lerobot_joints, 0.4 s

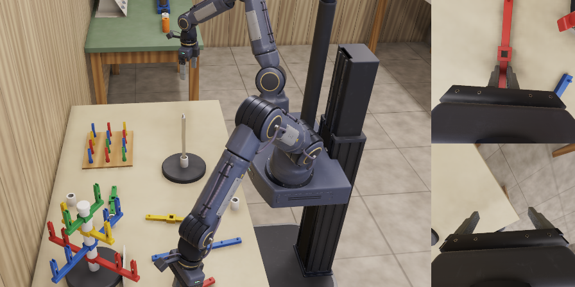R joints 18 14 -24 99 -11 55 -9, 350 -487 154, 0 0 -100, -45 -89 0, 110. L joints 29 38 -18 89 2 26 -20, 455 540 17, 23 11 -97, 42 -91 0, 15. Torso joints 505. Base. Camera 480 1306 1071, -12 -80 -59, -99 12 3
{"right_j1.pos": 18.2, "right_j2.pos": 14.2, "right_j3.pos": -24.1, "right_j4.pos": 98.8, "right_j5.pos": -11.2, "right_j6.pos": 55.3, "right_j7.pos": -8.8, "right_grip.pos": 100, "left_j1.pos": 29.1, "left_j2.pos": 38.3, "left_j3.pos": -18.3, "left_j4.pos": 88.9, "left_j5.pos": 2.3, "left_j6.pos": 26.3, "left_j7.pos": -20.4, "left_grip.pos": 14, "t1.pos": 504.7, "forward.pos": 0.0, "left.pos": 0.0, "turn_left.pos": 0.0}

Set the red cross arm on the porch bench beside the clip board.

{"right_j1.pos": 18.2, "right_j2.pos": 14.2, "right_j3.pos": -24.1, "right_j4.pos": 98.8, "right_j5.pos": -11.2, "right_j6.pos": 55.3, "right_j7.pos": -8.8, "right_grip.pos": 100, "left_j1.pos": 27.9, "left_j2.pos": 26.9, "left_j3.pos": -16.5, "left_j4.pos": 86.9, "left_j5.pos": -0.7, "left_j6.pos": 40.0, "left_j7.pos": -27.1, "left_grip.pos": 0, "t1.pos": 504.8, "forward.pos": 0.0, "left.pos": 0.0, "turn_left.pos": 0.0}
